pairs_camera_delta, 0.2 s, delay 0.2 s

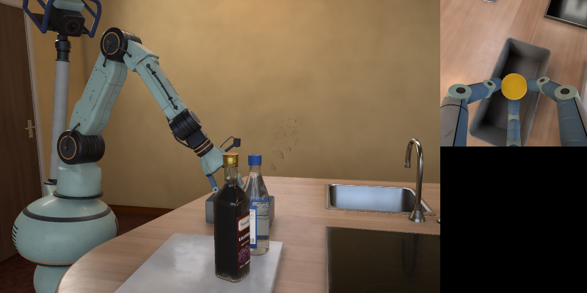R 50 130 1138, 61 78 17, -33 44 -83, 35, tips 0 -28 146, 24 16 146, -17 10 145. Camera 1320, -2 -99 -16

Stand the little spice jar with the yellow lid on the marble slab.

position x=-3 y=-23 z=-3 rotation rx=-0.2 ry=-0.1 rz=+4.5 grip=-14 thumb thumb_x=+0 thumb_y=+4 thumb_z=-1 index index_x=-2 index_y=-6 index_z=-1 middle middle_x=-1 middle_y=+0 middle_z=+0
